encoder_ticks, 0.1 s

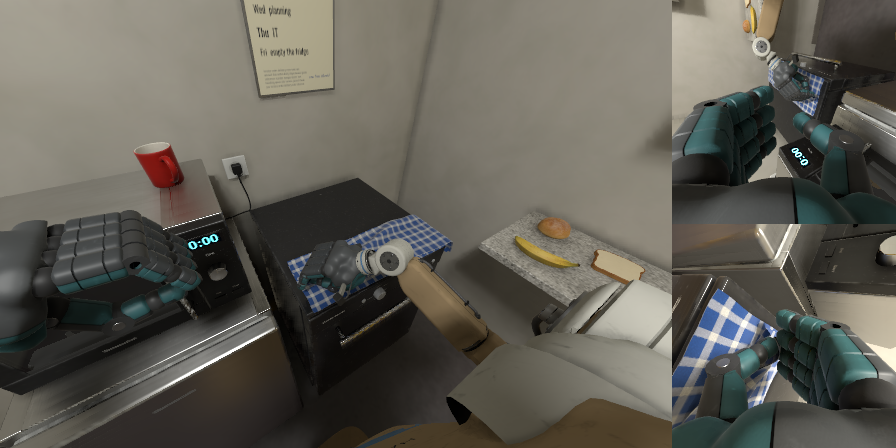R joints -5 27 121 54 -62 -29, 498 -207 66, 63 53 -56, 43 36 83, 0, tips 0 -21 177, 43 0 182, 14 0 182, -14 0 182, -43 0 182. L joints 33 34 132 94 -91 -12, 391 48 340, 8 -85 -52, -9 51 -86, 26, tips 0 27 180, 43 -24 183, 14 -24 183, -14 -24 183, -43 -24 183. Torso joints 545. Head -31 39. Camera 94 -45 604, 66 -41 -63, -52 -85 0
1989,2354,3425,2662,1348,1723,0,0,-21,177,43,0,182,14,0,182,-14,0,182,-43,0,182,2418,2431,3551,3113,1014,1915,26,0,27,180,43,-24,183,14,-24,183,-14,-24,183,-43,-24,183,545,1690,2492

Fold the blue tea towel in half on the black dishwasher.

1962,2339,3442,2655,1349,1710,0,0,-20,177,43,-2,182,14,-2,182,-14,-2,182,-43,-1,182,2418,2431,3550,3113,1014,1914,26,0,28,180,43,-24,183,14,-25,183,-14,-25,183,-43,-24,183,545,1691,2492
